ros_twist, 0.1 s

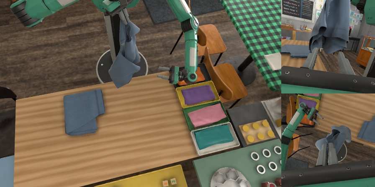R 509 -30 661, 13 27 -95, 41 -89 -19, 4. L 561 165 224, -37 -92 12, -93 37 0, 50. Base. Camera 1132 -151 1293, -39 13 -91, 26 97 3

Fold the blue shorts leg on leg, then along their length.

right_twist: {linear: {x: -0.024, y: 0.034, z: 0.007}, angular: {x: -0.01, y: 0.01, z: -0.33}}
right_gripper: {position: 0.001}
left_twist: {linear: {x: 0.000, y: 0.009, z: -0.004}, angular: {x: 0.00, y: 0.00, z: 0.00}}
left_gripper: {position: 0.050}
cmd_vel: {linear: {x: 0.000, y: 0.000}, angular: {z: 0.00}}
